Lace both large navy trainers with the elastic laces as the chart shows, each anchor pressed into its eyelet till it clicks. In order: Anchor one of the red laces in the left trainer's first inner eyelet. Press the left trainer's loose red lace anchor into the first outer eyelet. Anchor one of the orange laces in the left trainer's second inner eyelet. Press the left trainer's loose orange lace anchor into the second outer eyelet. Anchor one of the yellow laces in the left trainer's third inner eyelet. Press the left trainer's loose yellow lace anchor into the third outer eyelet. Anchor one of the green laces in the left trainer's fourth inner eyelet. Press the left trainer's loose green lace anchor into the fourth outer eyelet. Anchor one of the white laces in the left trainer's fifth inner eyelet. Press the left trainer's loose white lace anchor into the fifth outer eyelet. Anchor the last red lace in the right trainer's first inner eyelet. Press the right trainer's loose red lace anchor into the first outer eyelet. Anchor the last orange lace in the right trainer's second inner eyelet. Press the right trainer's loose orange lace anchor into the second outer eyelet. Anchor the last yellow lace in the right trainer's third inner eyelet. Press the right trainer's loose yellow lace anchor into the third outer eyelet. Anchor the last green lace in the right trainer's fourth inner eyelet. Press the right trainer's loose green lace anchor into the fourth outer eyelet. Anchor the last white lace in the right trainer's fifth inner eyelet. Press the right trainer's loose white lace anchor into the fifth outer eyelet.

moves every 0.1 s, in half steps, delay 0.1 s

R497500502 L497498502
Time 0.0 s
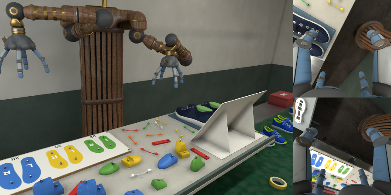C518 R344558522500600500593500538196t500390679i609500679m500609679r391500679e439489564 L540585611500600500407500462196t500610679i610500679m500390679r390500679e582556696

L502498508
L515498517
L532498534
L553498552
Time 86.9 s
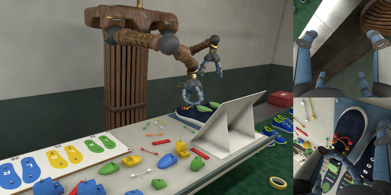C518 R580615578499584446599508512000t500492662i636500666m500509662r369500669e528518534 L639585703500600500421500438196t500610679i610500679m500390679r390500679e580556778

R497500502
hold
hold
hold
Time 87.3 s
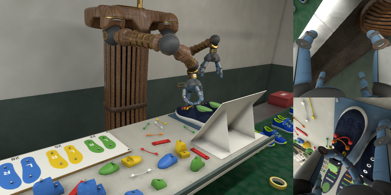C518 R580615578499584447599509512000t500492662i636500666m500509663r369500669e528518534 L639585703500600500421500438196t500610679i610500679m500390679r390500679e580556778

hold
R497498499
hold
hold
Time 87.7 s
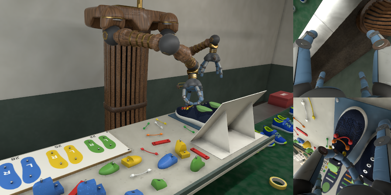C518 R580615578499584446599509512000t500492663i636500666m500509663r369500669e528518534 L639585703500600500421500438196t500610679i610500679m500390679r390500679e580556778

hold
hold
R497500502t500502499i502500498m500497498r499500499
R495502503t500498500i505500496m500501499r493500495
Rt500494500i509500492m500506500r488500491
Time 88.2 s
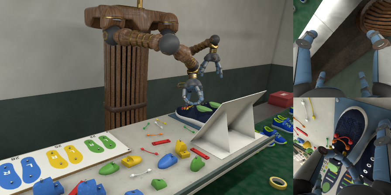C518 R580615578499584446599509512000t500492663i636500666m500509663r369500669e528518534 L639585703500600500421500438196t500610679i610500679m500390679r390500679e580556778

Rt500492500m500507500r487500490
Rt500493501i508500493m500506501
Ri505500496
R496498500t500499500i505500496
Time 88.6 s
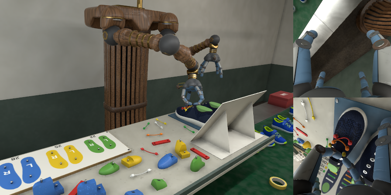C518 R580615578499584446599509512011t500484663i641500662m500515663r356500659e528518534 L639585703500600500421500438196t500610679i610500679m500390679r390500679e580556778

hold
hold
R497494502
R497486507i502500498
